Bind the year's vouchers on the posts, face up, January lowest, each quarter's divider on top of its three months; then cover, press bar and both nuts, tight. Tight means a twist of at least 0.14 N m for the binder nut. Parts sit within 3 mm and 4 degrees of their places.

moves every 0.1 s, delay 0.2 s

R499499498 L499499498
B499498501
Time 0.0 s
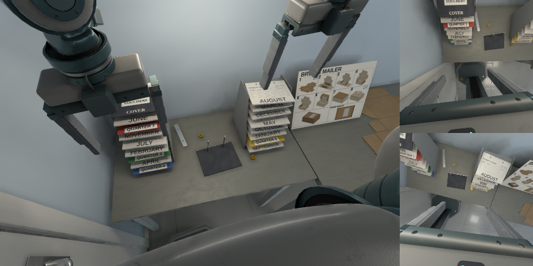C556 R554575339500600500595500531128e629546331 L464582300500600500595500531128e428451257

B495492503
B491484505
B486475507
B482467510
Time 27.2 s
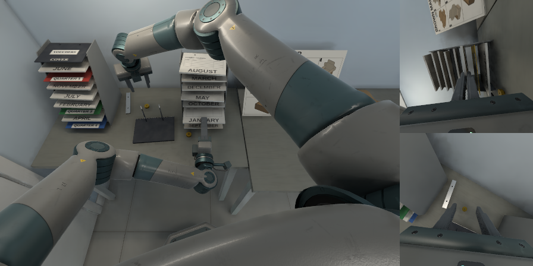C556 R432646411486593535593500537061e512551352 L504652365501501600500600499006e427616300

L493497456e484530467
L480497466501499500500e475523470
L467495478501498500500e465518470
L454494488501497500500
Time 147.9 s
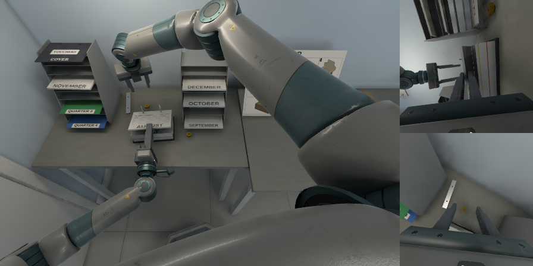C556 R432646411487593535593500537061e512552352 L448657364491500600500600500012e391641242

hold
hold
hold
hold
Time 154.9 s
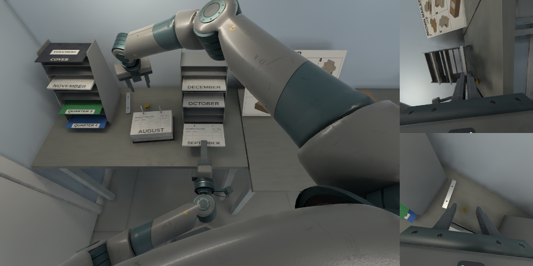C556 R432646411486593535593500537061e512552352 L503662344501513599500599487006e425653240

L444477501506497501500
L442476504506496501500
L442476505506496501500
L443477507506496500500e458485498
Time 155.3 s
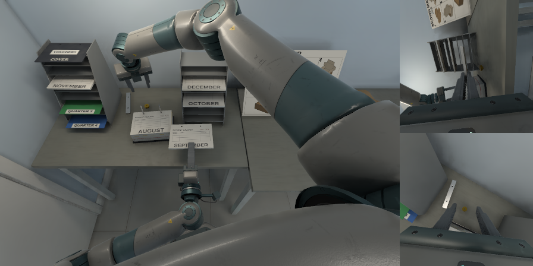C556 R432646411486593535593500537061e512552352 L489657342497508600500600492006e414651238

L446480511506496500500
L452485516
L460490521
L467494526
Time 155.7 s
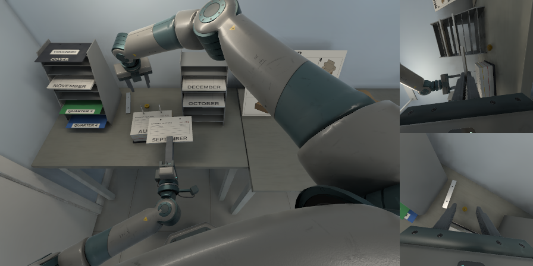C556 R432646411486593535593500537061e512552352 L469649345493502600500600498006e399647237

L470497530e481486516
L472498533
L473500533
L481500525
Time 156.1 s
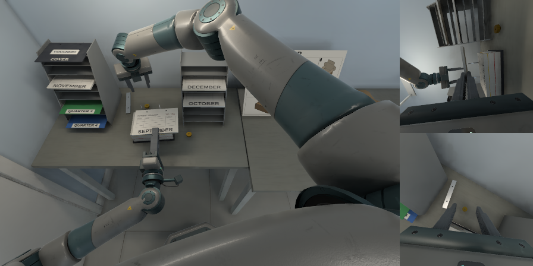C556 R432646411487593535593500537061e512552352 L456647354492500600500600500006e391642240

L488499515
hold
hold
L501499500
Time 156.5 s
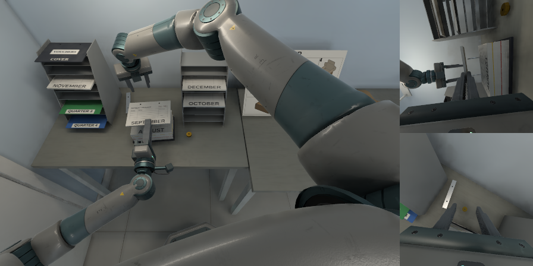C556 R432646411487593535593500537061e512551352 L448647364492500600500600500006e387638244

hold
hold
hold
hold
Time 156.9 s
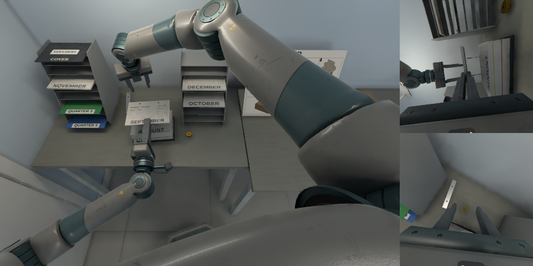C556 R432646411487593535593500537061e512551352 L447647364492500600500600500006e387638244

hold
hold
L502498499
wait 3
L502501499
L502504499
L501506499
L501506499
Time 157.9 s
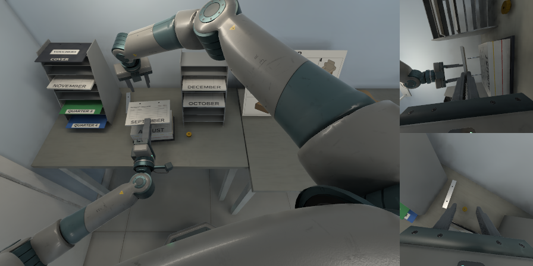C556 R432646411487593535593500537061e512551352 L448647364492500600500600500006e387638244

L501505499e501500503
L501505500
L501506500
L501505499
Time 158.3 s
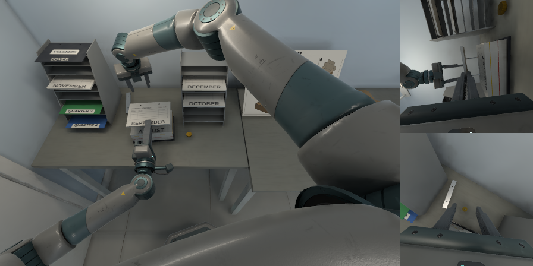C556 R432646411487593535593500537061e512551352 L448649364492500600500600500006e388639244

L501503499
L501501499
hold
hold
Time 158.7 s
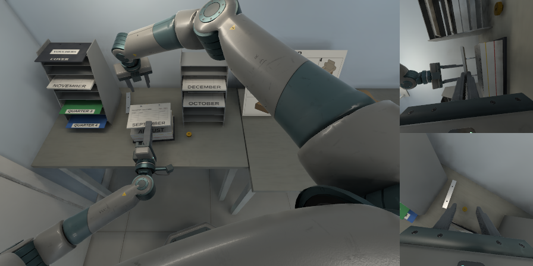C556 R432646411487593535593500537061e512551352 L448652364492500600500600500006e388639244

hold
L501505499500500500514
L501511498500500500506
L501516498
L501515498
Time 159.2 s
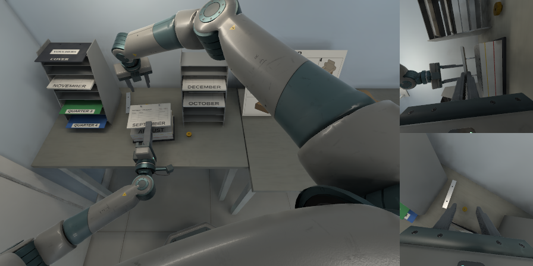C556 R432646411487593535593500537061e512551352 L448652364492500600500600500010e389639244

L501510498
hold
L500501499
hold
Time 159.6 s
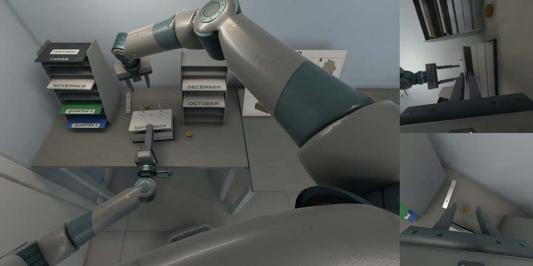C556 R432646411487593535593500537061e512551352 L448658364492500600500600500012e390640243

hold
hold
hold
L502498494
L502498489501500500505
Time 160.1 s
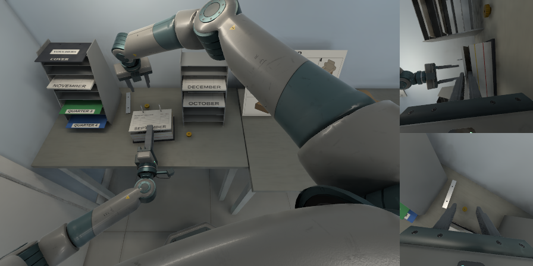C556 R432646411487593535593500537061e512551352 L448658363492500600500600500012e390640242

L503499485
L503500483e497500493
L503499483
L502499484
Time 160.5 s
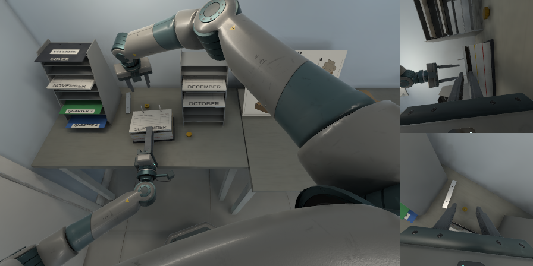C556 R432646411487593535593500537061e512551352 L448658360492500600500600500017e390641240

L502499489
L501499494500500500503
hold
L501499499500500501494
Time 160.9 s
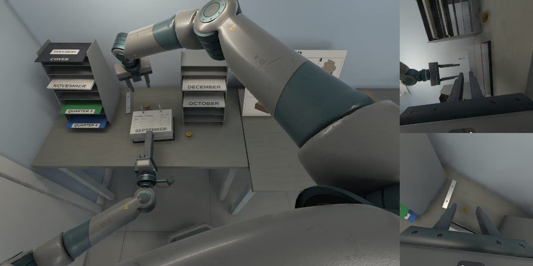C556 R432646411487593535593500537061e512551352 L449658355492500600500600500017e389641238

hold
hold
hold
hold
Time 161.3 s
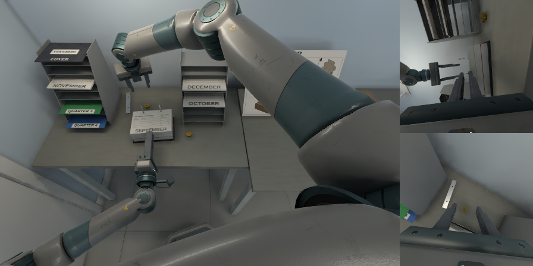C556 R432646411487593535593500537061e512552352 L449658355492500600500600500014e388641237

L480498501
L460496503500501500500
L444495504e459474491
L441494504500502500500
L441494505500502500500
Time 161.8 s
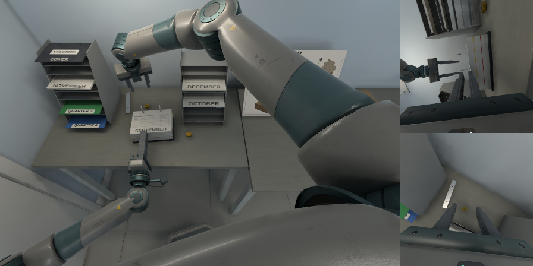C556 R432646411486593535593500537061e512551352 L440657356492500600500600500014e384639236

L442495505500502500503
L442495505500502500500e467471491
L442495505500502500496
L441495505500502500500
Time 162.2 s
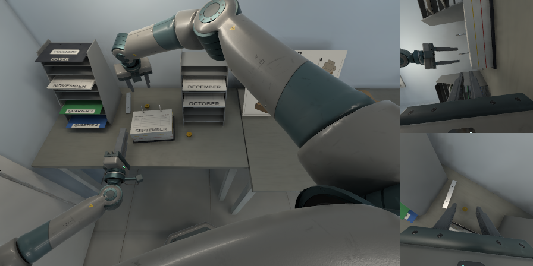C556 R432646411487593535593500537061e512552352 L419656358495500600500600500017e371629232

L441495505
L441495505500502500500e476473494
L442495504
L443495504500502500500
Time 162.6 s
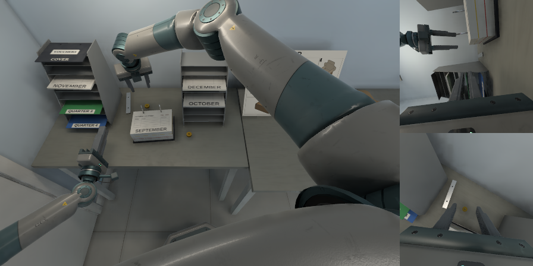C556 R432646411487593535593499537061e513552352 L398655360497500600500600500013e361619228

L445495506
L453495510
L464495517500501501500
L478497524
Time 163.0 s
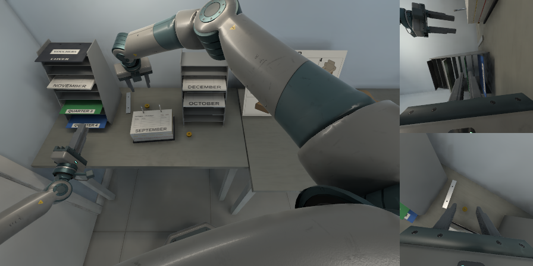C556 R432646411487593535593499537061e513551352 L378653362499499600500600501013e354610226

L489497529
L498498529499500500500e507503527
L501498526
L501498522
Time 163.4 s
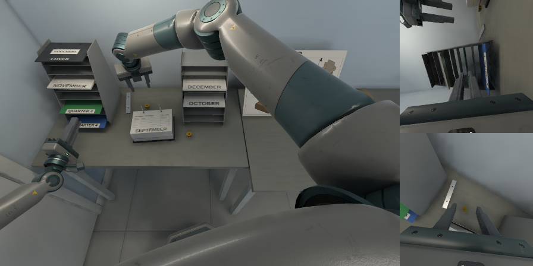C556 R432646411487593535593499537061e513551352 L370653371500499600500600501013e353609231

L501499519
L501498518
L501499516
L501498511
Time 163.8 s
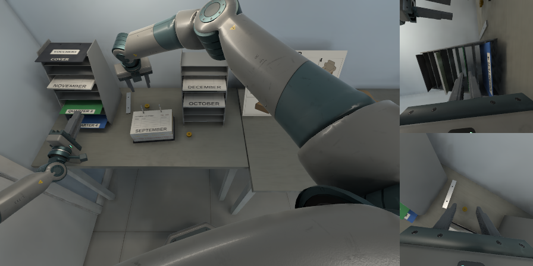C556 R432646411487593535593499537061e513551352 L370653379500500600500600500013e355610238

hold
hold
hold
L502498499500500500487
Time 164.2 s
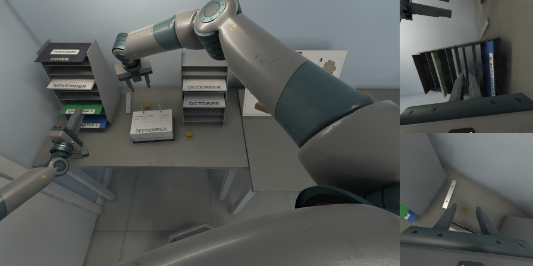C556 R432646411487593535593500537061e513551352 L370653383500500600500600500013e357610242

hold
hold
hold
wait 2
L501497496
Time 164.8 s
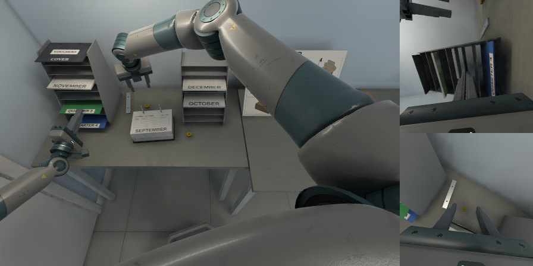C556 R432646411487593535593500537061e513551352 L370653383500500600500600500001e357611242

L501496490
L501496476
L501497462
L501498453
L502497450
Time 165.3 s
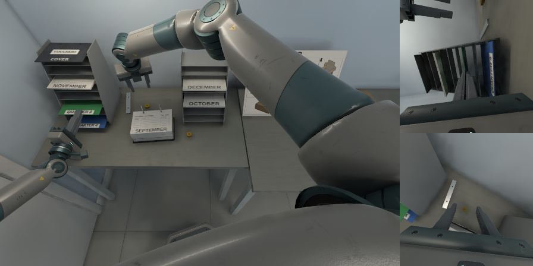C556 R432646411487593535593500537061e513551352 L370652380500500600500600500002e356610239

L505498452e489489468
L511498457501500500500
L526497469501499500500
L541496480501498500500
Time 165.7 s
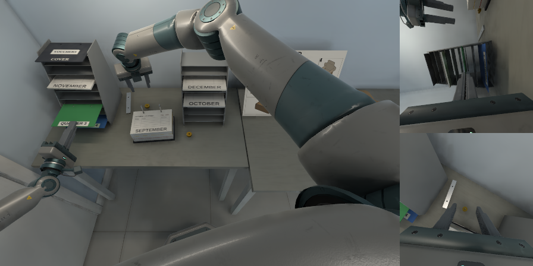C556 R432646411487593535593500537061e513551352 L370652363500501600500600499001e351606226

L552494489e509515500
L556494492500498500500
L557494493500498500500
L557494493500497500500
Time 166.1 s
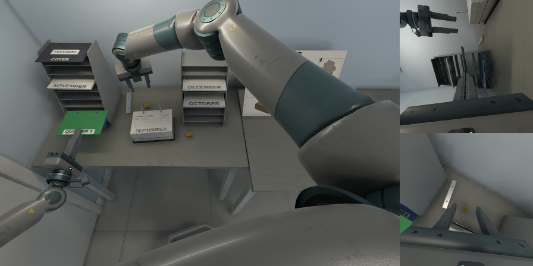C556 R432646411487593535593500537061e513552352 L382651354498500600500600500001e352608221

L558494493e520525511
L558493493501498500500
L558494494501498500500
L557495496501498500500e528529517
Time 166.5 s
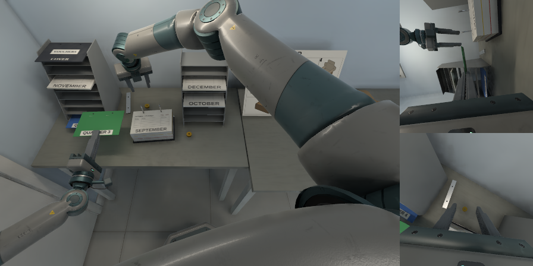C556 R432646411487593535593500537061e513551352 L402649352495501600500600499001e357616223

L553495501501498500500
L549496506
L544497512
L540499515
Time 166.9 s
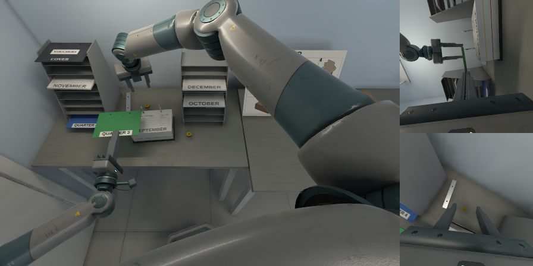C556 R432646411487593535593500537061e513551352 L423648351492500600500600500001e369628230

L537499519e527516527
L536499521
L534499522
L532499521
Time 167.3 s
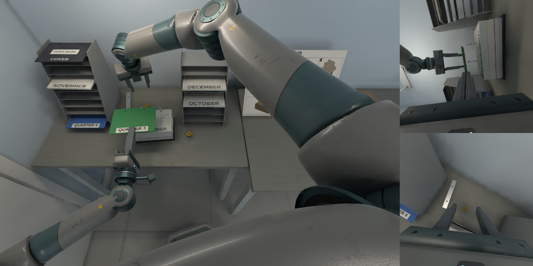C556 R432646411487593535593500537061e512551352 L437648356491499600500600501001e379634238

L524499516
L516498510
L508499504
hold
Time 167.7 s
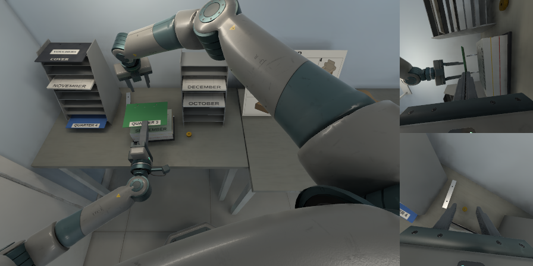C556 R432646411487593535593500537061e512551352 L446648363492499600500600501001e386638243

hold
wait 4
L500500499500499501500
L500502499
L501503499
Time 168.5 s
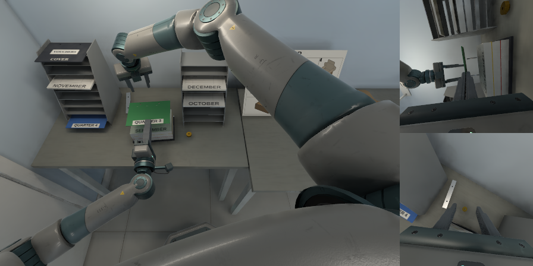C556 R432646411487593535593500537061e512551352 L448648364492500600500600500001e387638245

L501504499
L501505499e500499503
L501505499
L501504500
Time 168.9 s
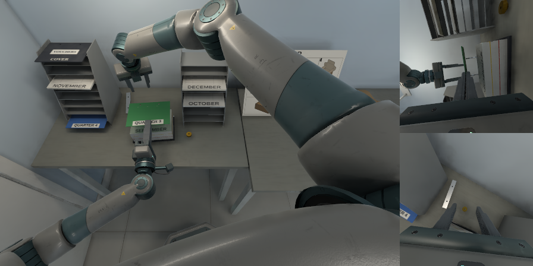C556 R432646411487593535593500537061e512551352 L448649364491500600500600500001e388639244

L501504499
hold
L501501499
hold
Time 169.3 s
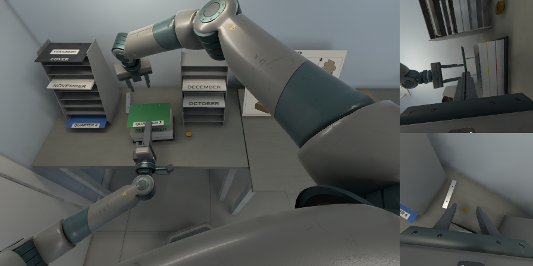C556 R432646411487593535593500537061e512551352 L448651364491500600500600500001e388638245

hold
hold
L501504499500500500514
L501509498500500500508
L501514498
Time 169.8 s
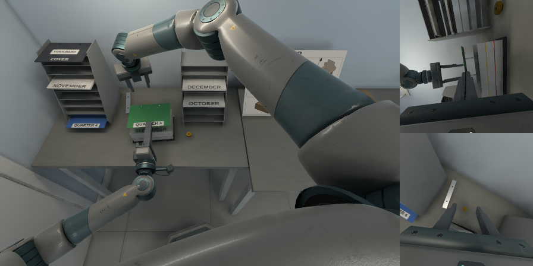C556 R432646411487593535593500537061e512551352 L448651364491500600500600500001e388639245

L501514498
L501509498
hold
hold
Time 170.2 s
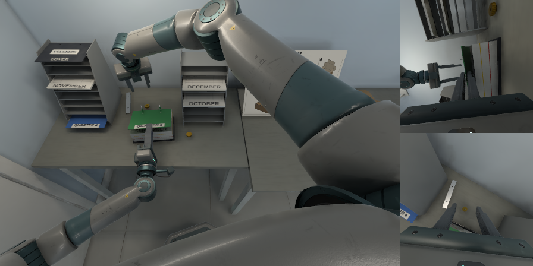C556 R432646411487593535593500537061e512551352 L448655364491500600500600500008e389640244

hold
L501500494
L502499489
L502499484
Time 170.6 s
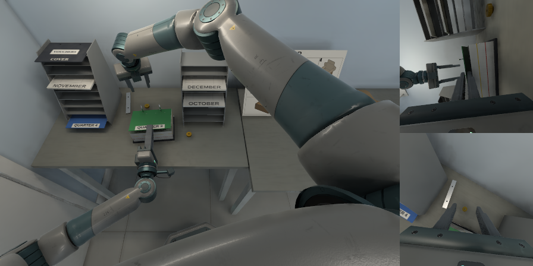C556 R432646411487593535593500537061e512551352 L448657363491500600500600500008e390640243

L502498484500500500505
L502500484
L503500485
L502500489500500500497
